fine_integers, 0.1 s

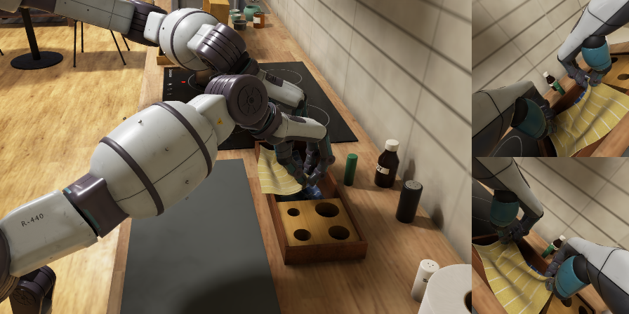R 808 118 981, 18 6 -98, 80 57 18, 0, tips 20 51 151, 30 67 154, 6 66 152. L 757 256 983, 17 7 -98, -98 -8 -18, 0, tips 23 -48 154, 35 -62 155, 6 -59 153. Base. Camera 840 -619 1483, -19 82 -53, 97 23 0
80836,11790,98123,13860,26674,2069,0,2035,5088,15133,3026,6676,15409,571,6611,15224,75663,25558,98326,-21862,20110,-1167,0,2283,-4811,15384,3457,-6198,15487,594,-5850,15305,0,0,0

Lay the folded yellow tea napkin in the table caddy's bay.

81965,12071,97437,13755,26458,2495,0,2376,6874,14431,2924,5306,14846,613,6404,15106,76929,26061,97635,-21700,19953,-1376,0,2413,-7360,14343,2897,-4546,14804,650,-5375,15063,-20,10,-4
